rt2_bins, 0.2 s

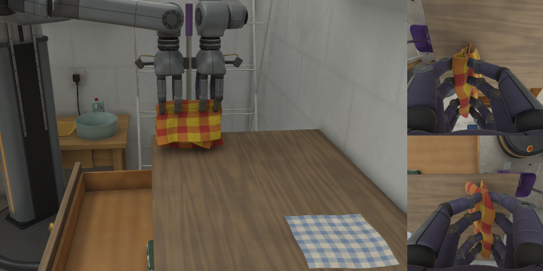R 671 4 910, 3 -3 -100, -71 70 -5, 7, tips 22 7 170, 22 33 174, -22 33 174, -22 8 170. L 751 86 910, 3 -4 -100, 72 -69 5, 3, tips 22 -11 168, 22 -34 174, -22 -34 174, -22 -11 168. Camera 1467 -866 1314, -57 73 -38, 79 62 1

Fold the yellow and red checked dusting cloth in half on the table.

0 128 128 128 128 128 128 255 128 128 128 128 128 128 128 128 128 128 128 128 128 128 128 128 128 128 255 128 128 128 128 128 128 128 128 128 128 128 128
